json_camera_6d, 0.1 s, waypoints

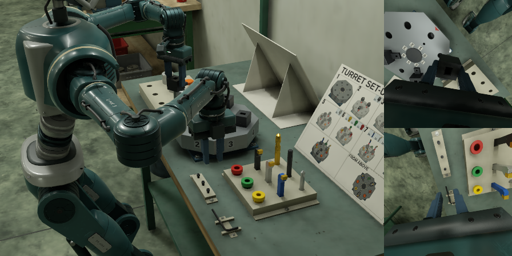R 54 75 1220, 4 88 47, 94 -19 27, 26. L -53 -154 1547, 3 88 48, -79 -27 56, 44. Base. Camera 798, -4 -88 -47
{"right": {"position": [0.054, 0.075, 1.220], "rotation": [-0.328, -0.434, 0.839, 0.944, -0.189, 0.271], "gripper": 0.026}, "left": {"position": [-0.053, -0.154, 1.547], "rotation": [-0.617, 0.392, -0.682, -0.786, -0.271, 0.555], "gripper": 0.044}, "base": [0.000, 0.000, 0.000]}

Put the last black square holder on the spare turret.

{"right": {"position": [0.053, 0.074, 1.221], "rotation": [-0.320, -0.440, 0.839, 0.947, -0.186, 0.264], "gripper": 0.026}, "left": {"position": [-0.026, -0.097, 1.499], "rotation": [-0.928, 0.213, -0.304, -0.368, -0.425, 0.827], "gripper": 0.033}, "base": [0.000, 0.000, 0.000]}
